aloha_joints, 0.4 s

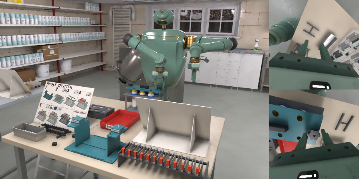R joints 99 -7 -118 93 -103 71 -125, 337 78 211, 0 0 -100, -38 93 0, 48. L joints 100 74 -104 126 120 -101 11, 342 325 299, 0 0 -100, 96 30 0, 40. Torso joints 507. Base. Camera 1939 570 663, -88 -38 -27, -40 92 1
[1.744, 1.287, -1.813, 2.204, 2.094, -1.767, 0.191, 0.36, 1.735, -0.125, -2.063, 1.623, -1.789, 1.242, -2.189, 0.44, 0.507, 0.000, 0.000, 0.000]

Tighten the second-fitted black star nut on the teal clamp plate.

[1.744, 1.287, -1.813, 2.204, 2.094, -1.767, 0.191, 0.36, 1.743, -0.131, -2.069, 1.621, -1.774, 1.232, -2.359, 0.44, 0.507, 0.000, 0.000, 0.000]
